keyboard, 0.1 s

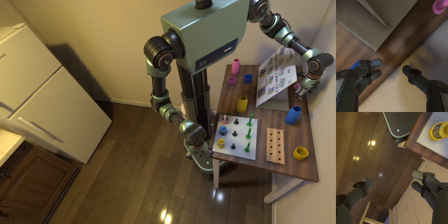R -25 836 341, 0 100 0, 99 0 16, 72, tips 0 -45 146, 12 44 146, -12 44 146. L 621 870 670, 5 100 -2, 95 -4 32, 37, tips 0 28 146, 12 -27 147, -12 -27 147. Base. Camera 994, -18 77 61, 97 23 0

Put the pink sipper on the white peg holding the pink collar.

L> d1 f1 w2 q1
